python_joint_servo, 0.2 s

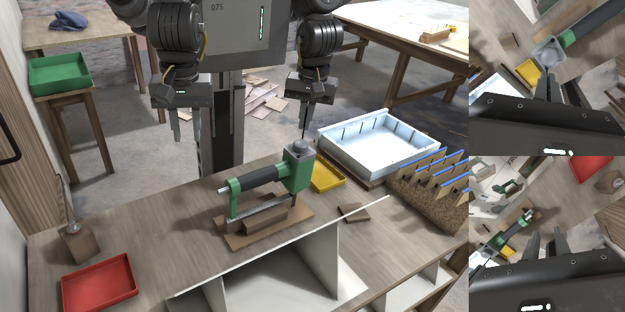R joints 128 24 -125 93 -71 34 -12, 559 -247 327, 0 0 -100, -25 -97 0, 28. L joints 117 5 -110 94 -71 26 141, 513 49 269, 0 0 -100, -60 -80 0, 3. Torso joints 755. Base. Camera 1093 -322 687, -75 25 -61, 31 95 1
right.servo_j([2.238, 0.426, -2.185, 1.616, -1.239, 0.588, -0.214])
right.gripper.move(0.028)
left.servo_j([2.039, 0.093, -1.912, 1.642, -1.244, 0.447, 2.466])
left.gripper.move(0.003)
torso.move(0.755)
base.move(0.000, 0.000, 0.000)

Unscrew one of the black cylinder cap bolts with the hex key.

right.servo_j([2.237, 0.428, -2.185, 1.617, -1.239, 0.587, -0.214])
left.servo_j([2.080, 0.084, -1.962, 1.657, -1.182, 0.472, 2.167])
left.gripper.move(0.000)
base.move(0.000, 0.000, -0.001)
